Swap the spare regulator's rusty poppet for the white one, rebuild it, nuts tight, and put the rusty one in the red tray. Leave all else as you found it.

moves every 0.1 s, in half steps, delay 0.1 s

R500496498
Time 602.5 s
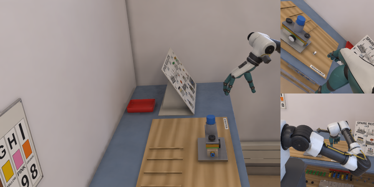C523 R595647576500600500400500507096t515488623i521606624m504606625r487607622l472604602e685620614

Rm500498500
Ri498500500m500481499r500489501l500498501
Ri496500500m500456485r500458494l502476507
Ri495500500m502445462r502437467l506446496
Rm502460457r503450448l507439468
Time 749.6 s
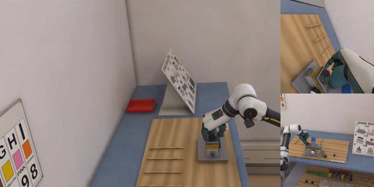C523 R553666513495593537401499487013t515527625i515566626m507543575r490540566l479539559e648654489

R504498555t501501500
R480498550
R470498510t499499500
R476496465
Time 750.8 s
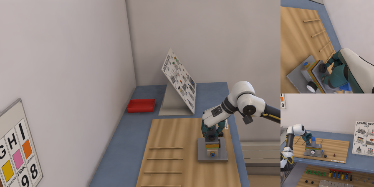C523 R551666522495593536401500488012t515528624i515567626m507543575r490540566l479539559e647653497

R501496442
R521494442
R523494460t506508500
hold
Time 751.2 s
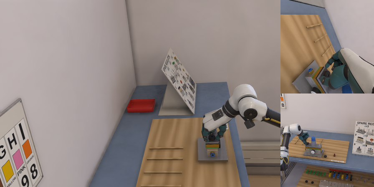C523 R552666512495593537401499488014t515526624i515566626m507543575r490540566l479539559e648654487

Rt501501500
hold
hold
hold
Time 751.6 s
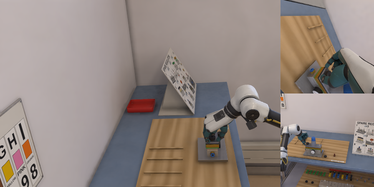C523 R552666512495593537401500488013t516527624i515566626m507543575r490540566l479539559e648654487

R512494519502500499500
R517494542
R504494555
R480496547
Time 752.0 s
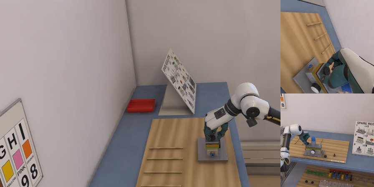C523 R554665518495593537401500487015t516527624i515571626m507543575r490540566l479539559e649654494

R472498509
R476496465
R501496442500500500500
R523494448
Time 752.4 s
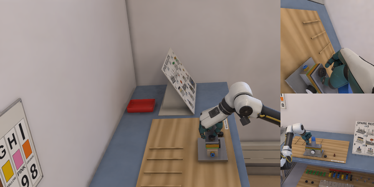C523 R550666517496593537401501488020t511520625i515566626m507543575r490540566l479539559e646653491

R532494486t505509499
R527498530t502504500
R502500553t500501500
R479498548
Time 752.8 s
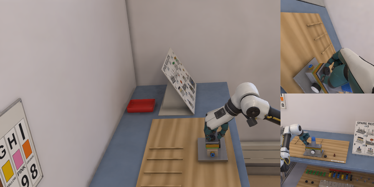C523 R554665518495593537401500487014t516528625i515571626m507543575r490540566l479539559e649654495

R471498512t499499500
R475496466
R501496442
R525494446
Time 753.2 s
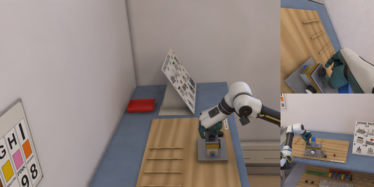C523 R550666517496593537401501488020t510520625i515566626m507543575r490540566l479539559e646653491

R535494484t507509499
R529496528t503505499
R501498552t501501500
R476498548
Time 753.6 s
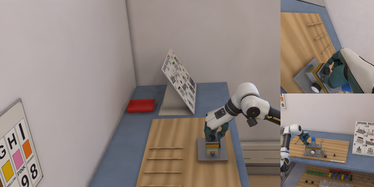C523 R554665518495593537401500487014t516528624i515571626m507543575r490540566l479539559e649654494

R467498512t499499500
R475496466
R501494442
R526492445
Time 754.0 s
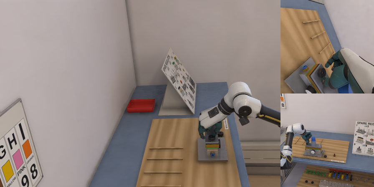C523 R550666517496593537401501488021t509519625i515566626m507543575r490540566l479539559e645653491

R532494483t507510499
R526498528
R501500554t501501500
R477498552
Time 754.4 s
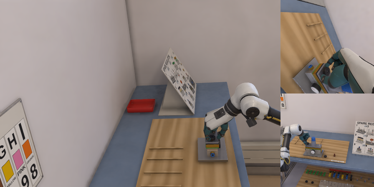C523 R553666518495593537401500487013t516528624i515570626m507543575r490540566l479539559e649654495

R469496516
R476492468
R501492442
R525494444
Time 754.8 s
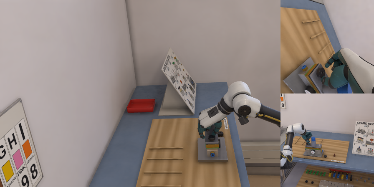C523 R549666518496593537401501488019t508521625i515566626m507543575r490540566l479539559e645652492

R538494477t508508500
R530496520t507508499
R506498551t501502500
R480498547
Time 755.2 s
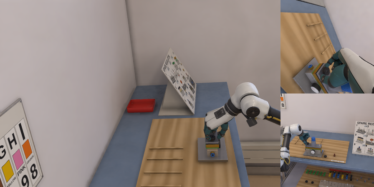C523 R553665518495593537401500487013t517529624i516570626m507543575r490540566l479539559e649654494

R474500515t498498500
R476496468t499499500
R502494443
R522492446500496500500t503497500i500505500
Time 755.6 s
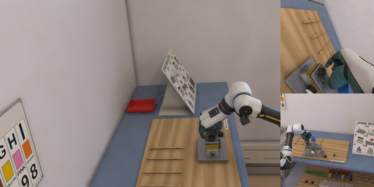C523 R550666517496593537401501488020t509520625i515566626m507543575r490540566l479539559e646653491

R523494470498484501500i500506500
R509498506500470500500
R503504528500462500500
R500502530500460500500
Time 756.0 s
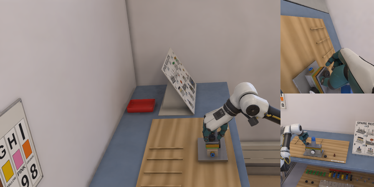C523 R552666515490593536405501470021t515522625i515572626m507543575r490540566l479539559e650654497

R502500516498458501500
R502496503498458501500
R505496496500460500500
R506494498500464500500
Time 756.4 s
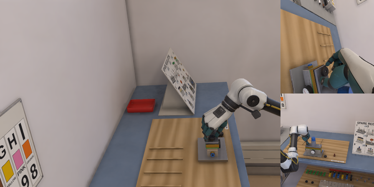C523 R552666518480593531417501444021t515522625i515572626m507543575r490540566l479539559e652651509

R504496499500476500500
hold
hold
hold
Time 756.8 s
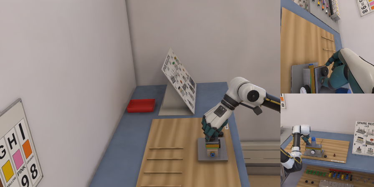C523 R552666518476593529423501436021t515522625i515572626m507543575r490540566l479539559e653650514

hold
R502498499498500501500t500507500i500493500
R502500499i500489500
Rt500507500i500494500
R500498497t500503500i500494500
Rt500510497i501490497m500500499r500500499
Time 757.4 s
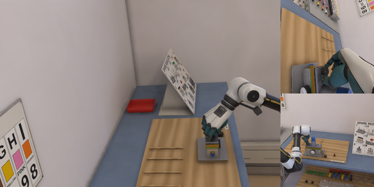C523 R552667518476593528423500436012t515527625i515565626m507543575r490540566l479539559e653650514

R500496497500502500500t502523492i504478491m500500497r500500497l500500498
R500496497500516500500t504535485i506468484
R499496496500530500500m500500497r500500497l501500497
R499496496500538500500t504533485i505470485m500500497r500500497
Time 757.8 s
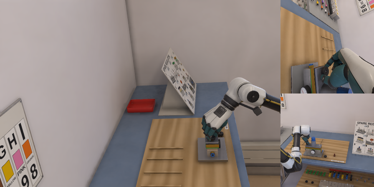C523 R552667518478593530419500441007t515530624i517560625m507543572r490540563l479539557e653651510

R499494496500540500500m500500497r500500497l501501498
R499494496500542500500t507534485m500500497r500500497l500500498
R498496497503542500500
R499496498503540500500t509533486i505472487m500500497r500501497l500500498
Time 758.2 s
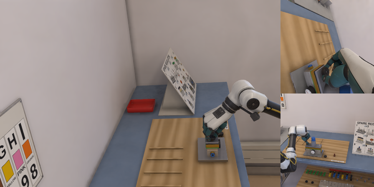C523 R552667517487593534406499466008t511529624i516561625m507544568r490540560l479540555e650653500

R499496498502540499500t509531488i505474489m500500497l500501498
R499496498502542499500t509530489i504476490m500500497l500501498
R499496498502542499500t508528489i504477490m500500497r499501498
R499496498500542500500t507526491i504479492m500501498l500501499
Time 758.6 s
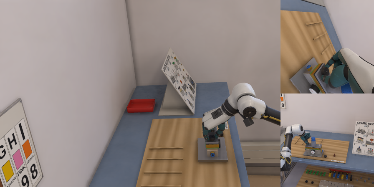C523 R552667518498593536400500494010t513528624i515562625m507544565r490541557l479540552e647653490

R499496498500540500500t507524492i503480493r499501499
R499496498502540499500t507527490i504478491r500502499l500501499
R499496498502540499500t507528489i504476490
R499496498502542499500
